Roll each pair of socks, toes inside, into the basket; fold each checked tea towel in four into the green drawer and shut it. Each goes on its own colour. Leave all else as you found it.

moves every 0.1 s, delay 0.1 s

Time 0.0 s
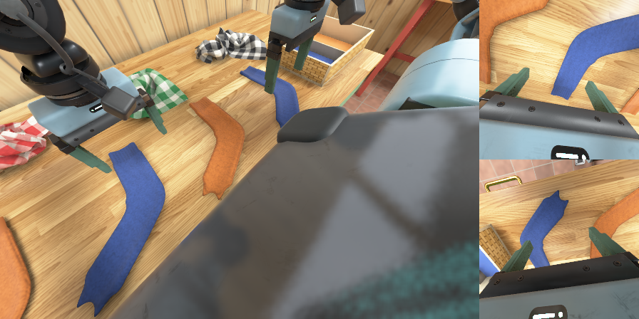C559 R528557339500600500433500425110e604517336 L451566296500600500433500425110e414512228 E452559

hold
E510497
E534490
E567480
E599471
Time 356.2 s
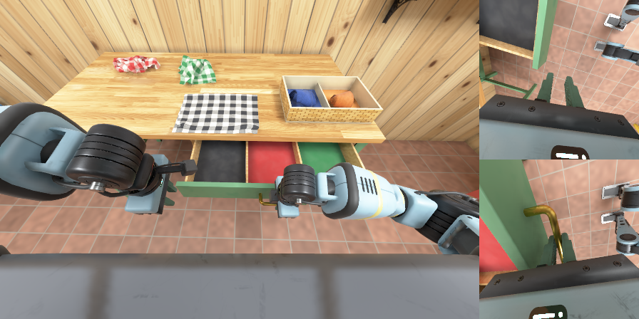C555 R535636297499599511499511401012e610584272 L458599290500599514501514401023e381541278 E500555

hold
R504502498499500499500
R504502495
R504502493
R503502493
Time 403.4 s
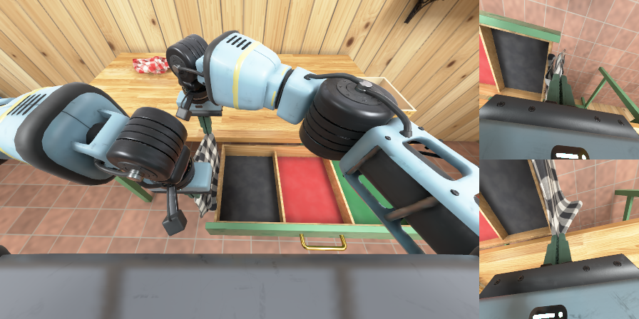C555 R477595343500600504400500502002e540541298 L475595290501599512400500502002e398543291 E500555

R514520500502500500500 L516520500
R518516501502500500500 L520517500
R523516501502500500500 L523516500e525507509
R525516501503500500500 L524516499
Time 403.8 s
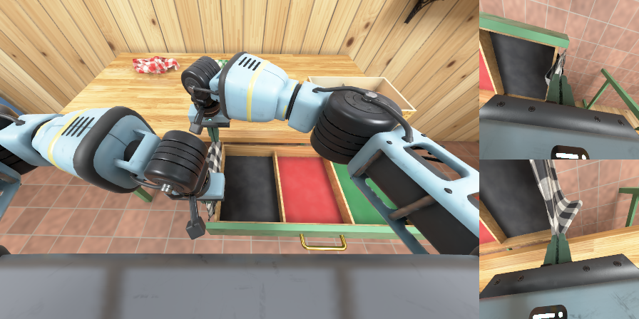C555 R482604343500600506400500502002e548546299 L482603290500599512400500502002e405549294 E500555

R524516501503500500500 L524516500
R523516501503500500500 L524516500
R522516500503500500500 L523516501
R522518499503500500500 L522516502
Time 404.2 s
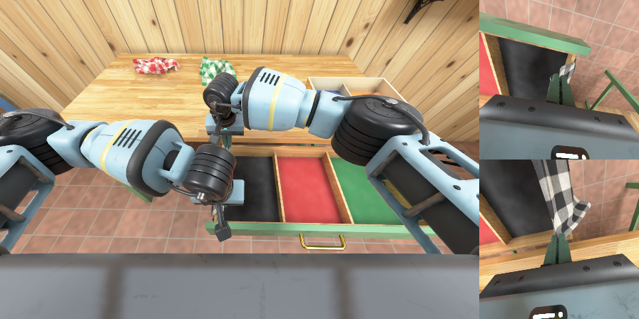C555 R493611344500599511400500502002e560550301 L492611290500599512400500502002e416554297 E500555

R521518499503500500500 L521518501
R520518500503500500500 L521519501
R519519500503500500500 L521520501
R519520501503500499500 L520520501
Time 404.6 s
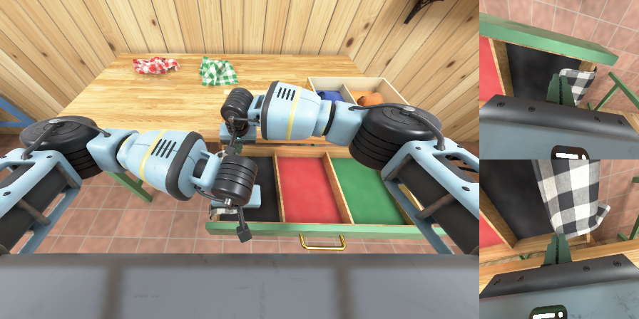C555 R502619343500599515400499502002e570554300 L501619291500599512400500502002e425559298 E500555

R519521501503500499500 L519521500
R517519501503500500500 L517519500
R511512501 L510512500
R503504500501500500500 L503504500500500500500
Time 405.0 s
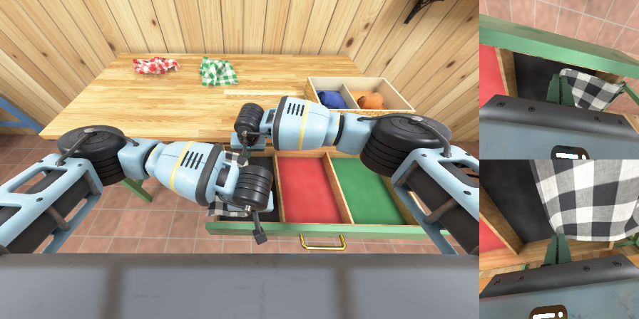C555 R510628344500598520400500502002e577558299 L510628291500599512400500502002e434564298 E500555

hold
hold
hold
hold
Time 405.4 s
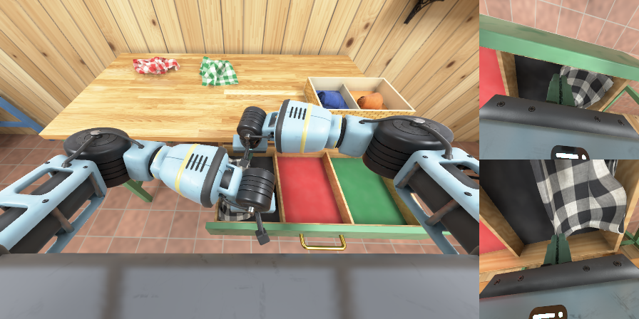C555 R511629344500598520400500502002e578558298 L511629291500599512400500502002e435565298 E500555

R500499501
R500499502
hold
hold
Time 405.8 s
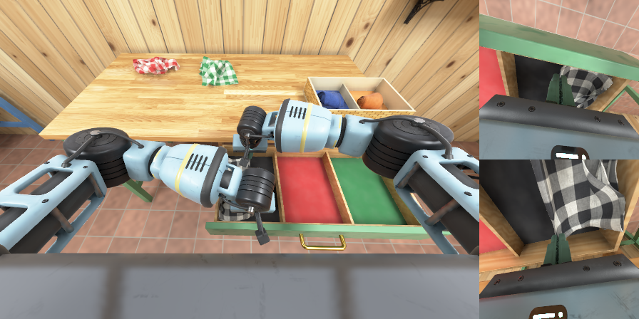C555 R511629344500598520400500502002e577558299 L510629291500599512400500502002e435565298 E500555

hold
hold
hold
R507502500 L506501499
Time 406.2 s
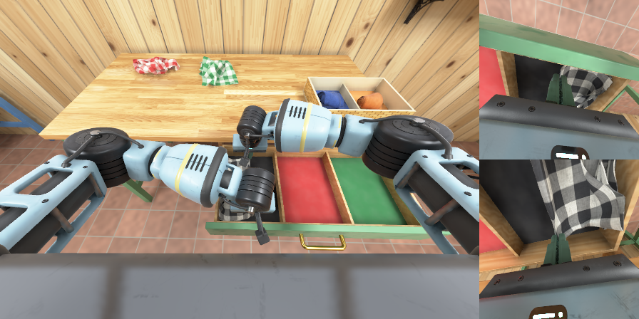C555 R511629344500598520400500502002e577558299 L510629291500599512400500502002e435565298 E500555

R513503500 L511502500
R515504501 L514503500
R515504501 L513503501
R514504501 L512503500
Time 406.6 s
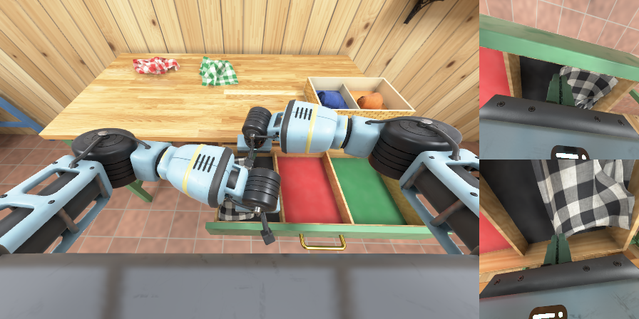C555 R515630344500598520400500502002e581558298 L514630291500599512400500502002e438566298 E500555

R514504501501500500500 L512503500
R513504501 L513504500
R514504501 L513505501
R513506501 L513506501
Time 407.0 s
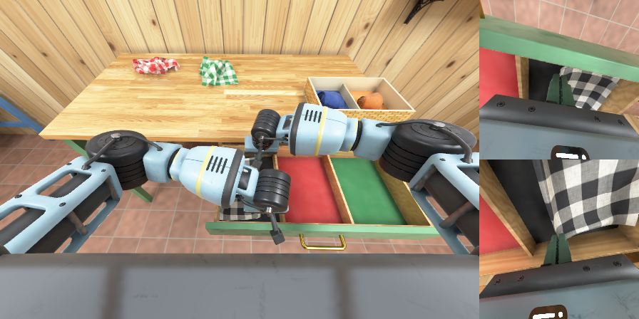C555 R521632345500598521400500502002e586559297 L520631291500599512400500502002e444567297 E500555

R512508501 L512508501
R511509501 L511509501
R510509501 L509510500
R510511500 L509511499
